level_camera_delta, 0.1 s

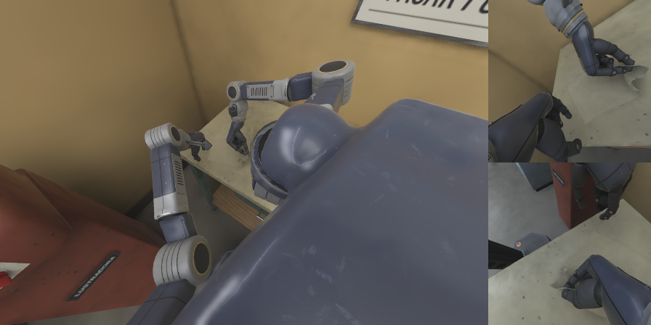R 5 545 425, 57 71 -42, -80 58 -12, 0, tips 15 41 125, 17 52 126, 6 45 63, -10 43 56, -22 41 51. L -176 526 403, 0 100 0, -19 0 -98, 25, tips 15 -19 124, 15 -75 125, 6 -43 74, -10 -40 66, -21 -39 60. Camera 1464, 0 83 56, 100 0 0

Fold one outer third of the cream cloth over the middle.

R476507503499497493500t501517494i502485493m500500500r500500500l500500500 L500500500500500500501t500500500i500500500m500500499r500500500l500500500
